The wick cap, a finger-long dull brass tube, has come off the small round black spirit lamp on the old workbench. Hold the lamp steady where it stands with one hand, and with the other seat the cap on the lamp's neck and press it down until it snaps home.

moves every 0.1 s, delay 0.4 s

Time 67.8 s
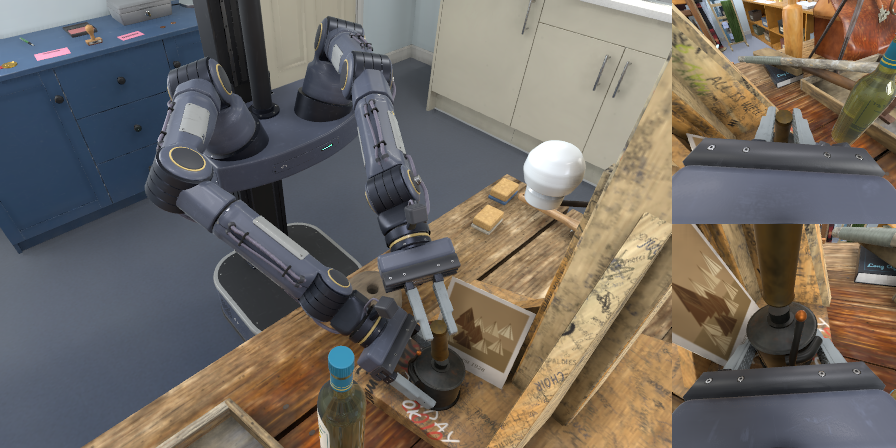C543 R541674342579543457452501412078e433615404 L535638340524540412403518482024e514602470

R500501501
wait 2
L500504503
L500508503499501500500
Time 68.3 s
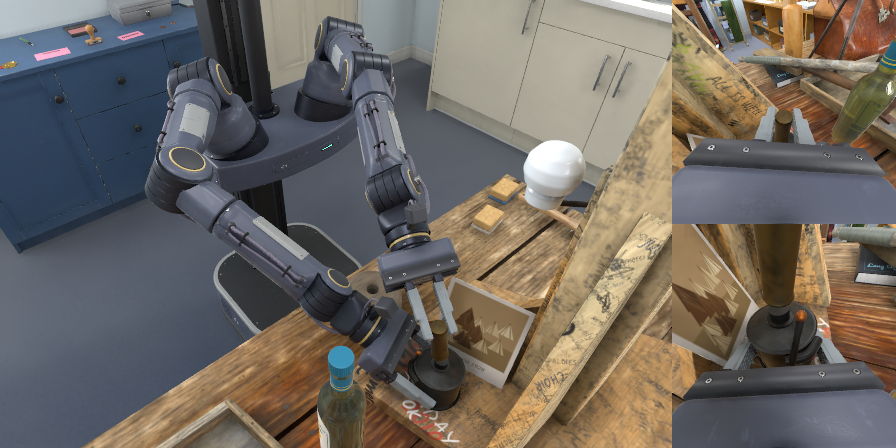C543 R541674342579543457452501412078e433615404 L535638340524540412403518482024e514601470

L500509502
L501507502
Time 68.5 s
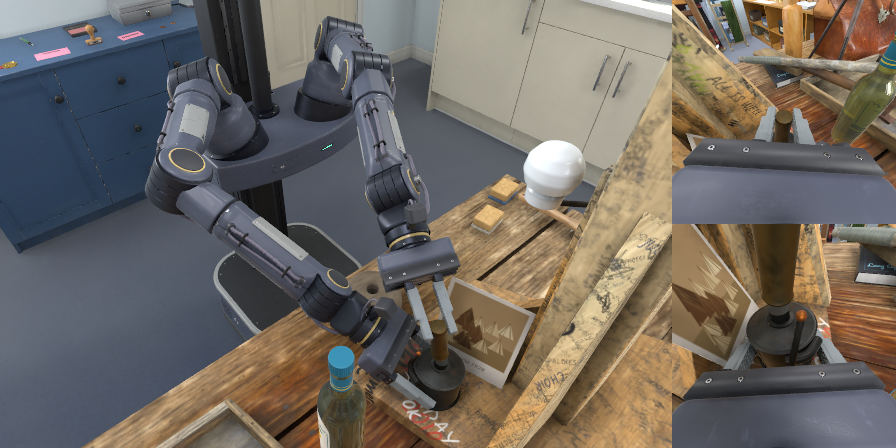C543 R541674342579543457452501412078e433616404 L535638340524540412403518482024e514602470

L501504503
L502502503
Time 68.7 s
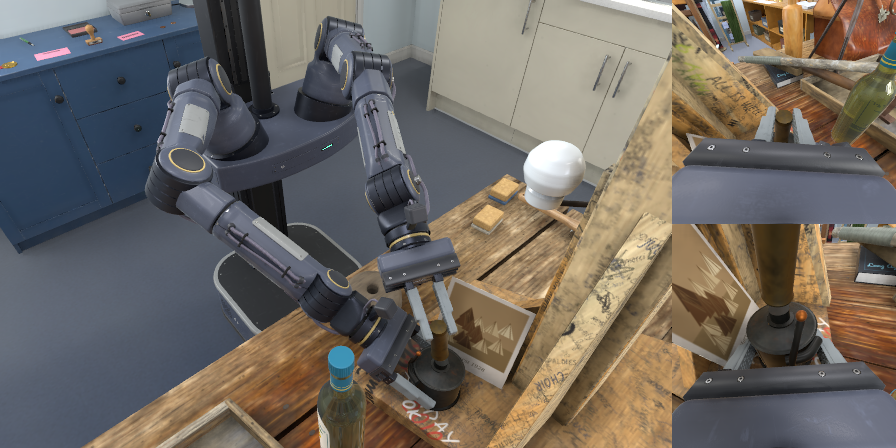C543 R541674342579543457452501412078e433616404 L535639340524540412403518482024e514602470

L503501503
L504501503
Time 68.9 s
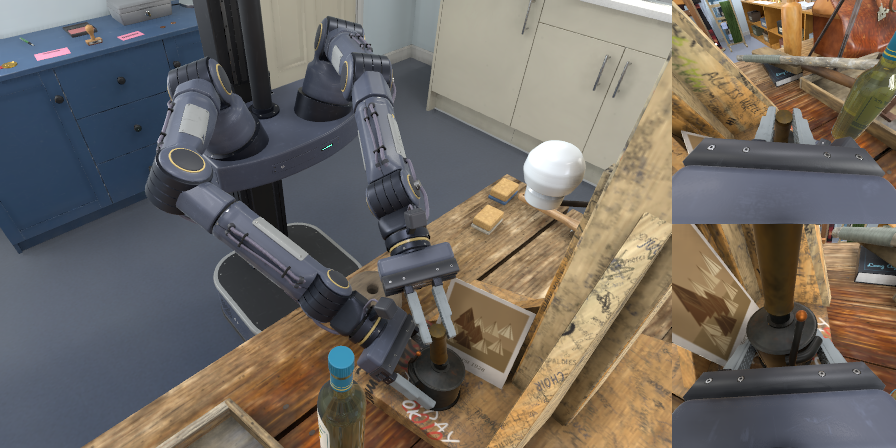C543 R541674342579543457452501412078e433616404 L535641340523540411403518483024e514603469

L504501504
L503501504500499501500
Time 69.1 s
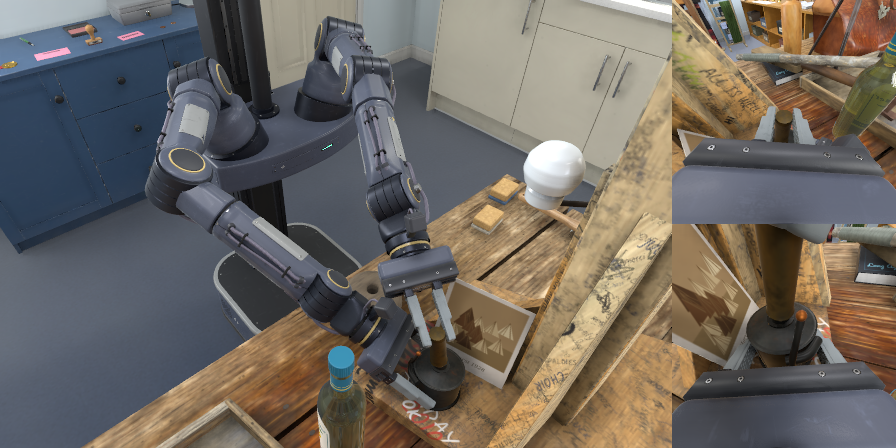C543 R541674342579543457452501412078e433616404 L535642340523540411403518483024e514603469

L504500504500499503500
L504500504500500505500
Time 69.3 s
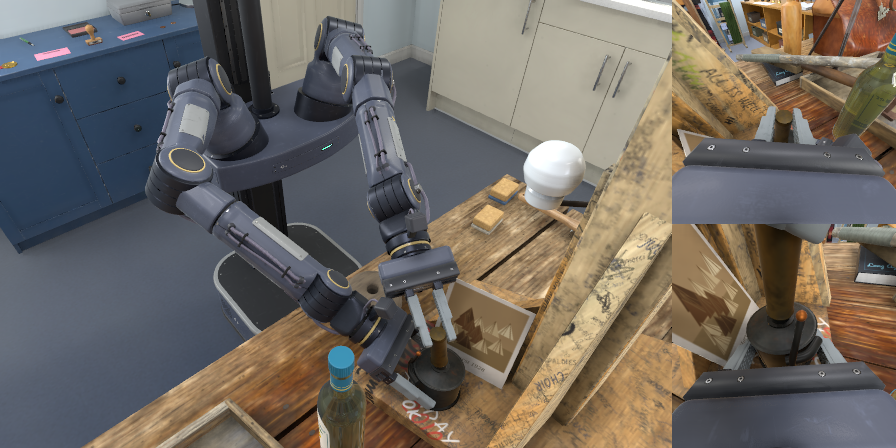C543 R541674342579543457452501412078e433616404 L536642340522539411403518483024e515603469

L504501504500500506500
L504502504500500507500
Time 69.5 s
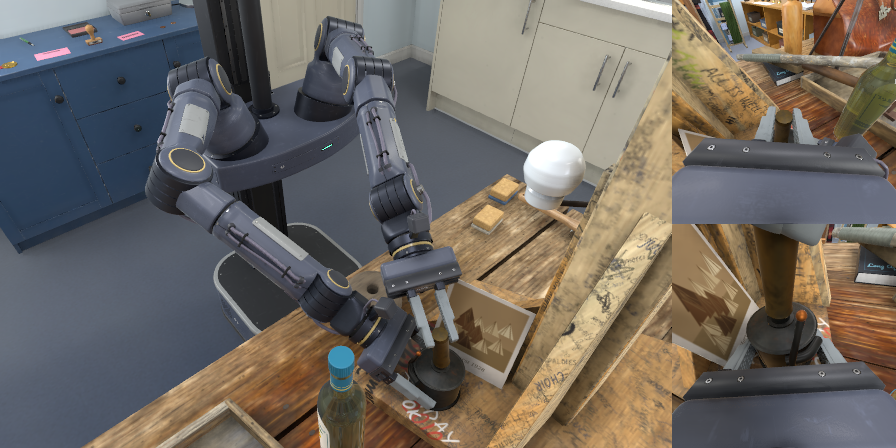C543 R541674342579543457452501412078e433616404 L536643340522539411403517483024e515604469

L503503504500500507500
L503504504500500506500
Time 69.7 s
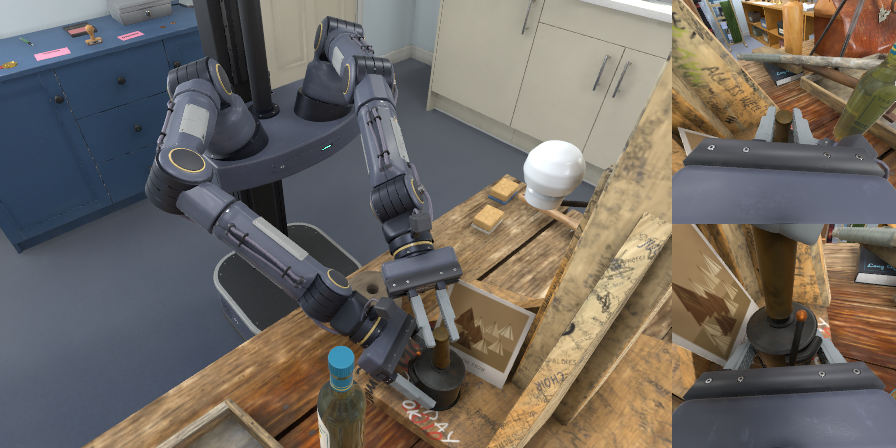C543 R541674342579543457452501412078e433616404 L537643340522539411403515483024e516604470

L502505504500500504500
L501504503500500502500
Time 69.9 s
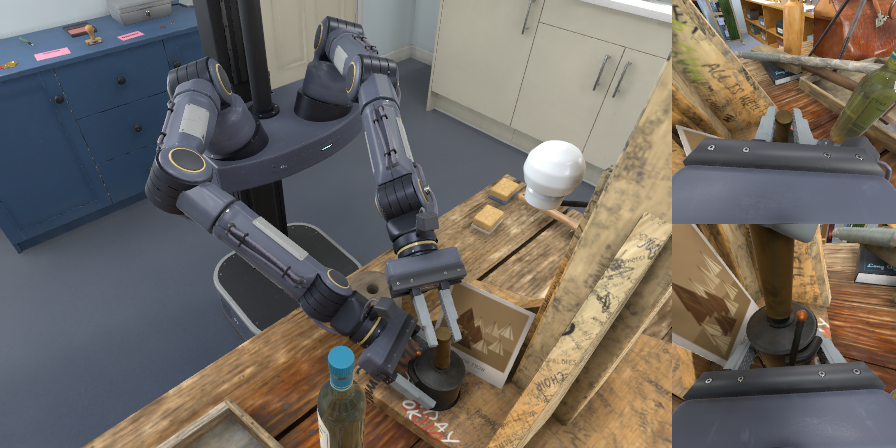C543 R541674342579543457452501412078e433616404 L538643340520540410402510483024e518604470

hold
hold
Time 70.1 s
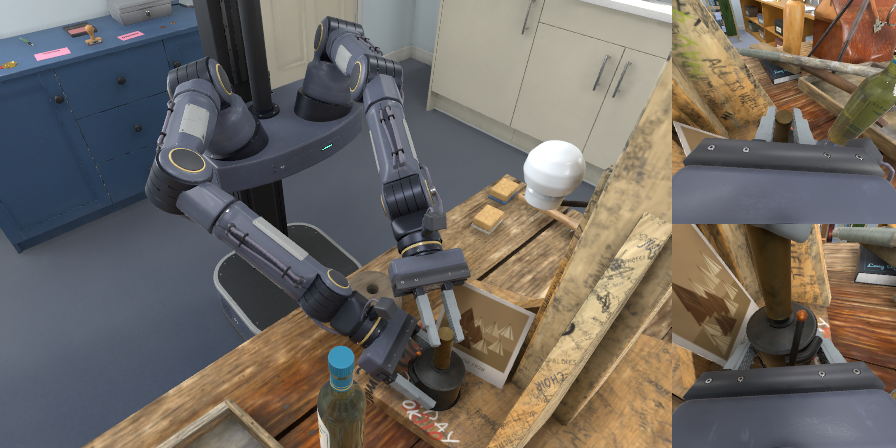C543 R541674342579543457452501412078e433616404 L538643341517540410402505483024e520604470

L500506503
L500511503
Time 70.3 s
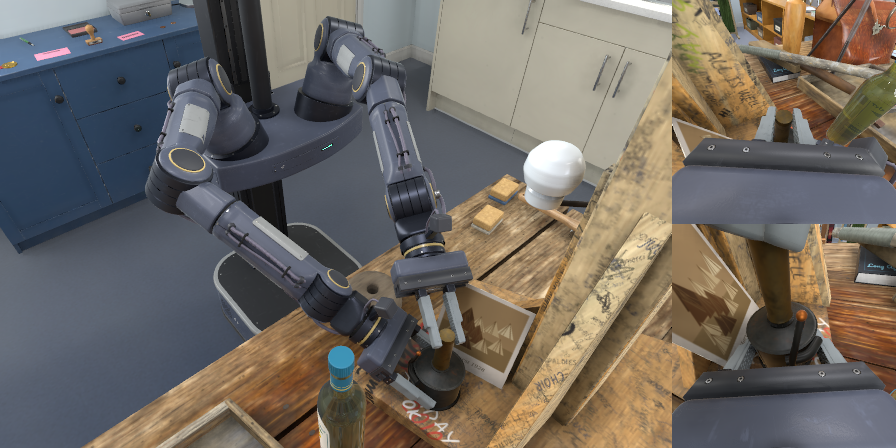C543 R541674342579543457452501412078e433616404 L539645341516540410401501483024e521605471

L500513503
L500514503
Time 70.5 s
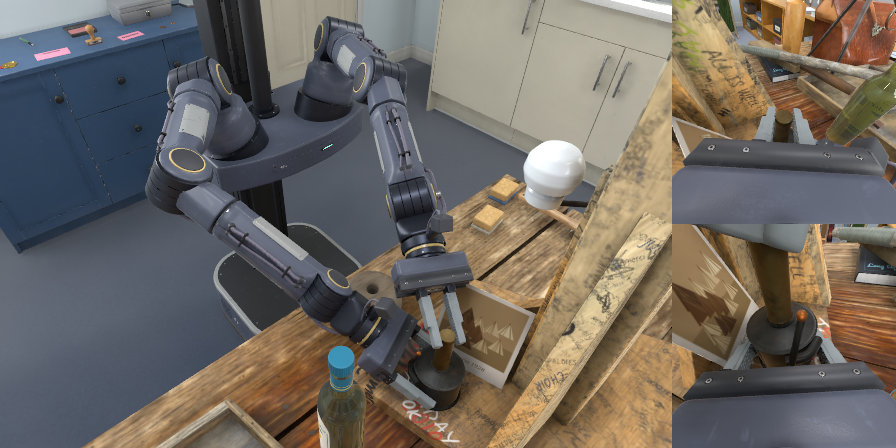C543 R541674342579543457452501412078e433616404 L539645341516540410401501483024e521605471

hold
hold
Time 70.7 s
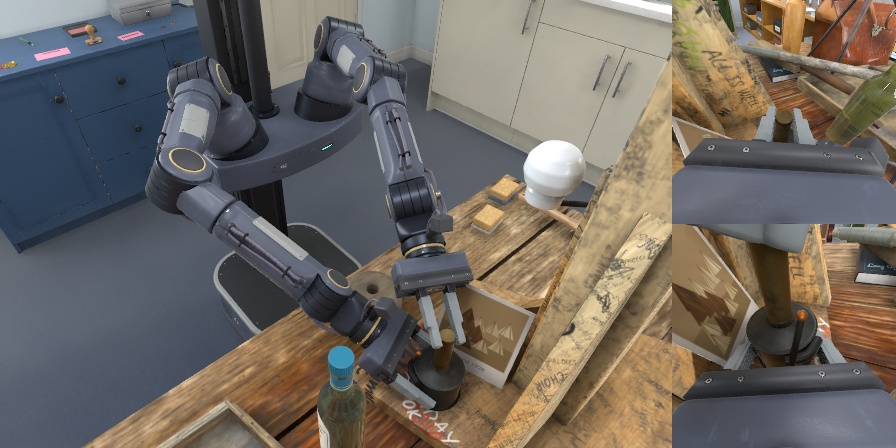C543 R541674342579543457452501412078e433616404 L539645341516540410401500483024e521605470

L499512504
L499509504
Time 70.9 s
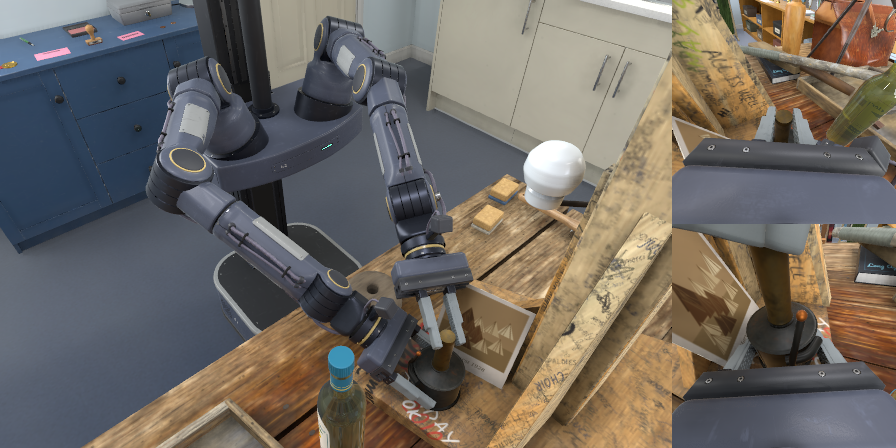C543 R541674342579543457452501412078e433616404 L539645341516538409401500483024e521606470

L499508504
hold
hold
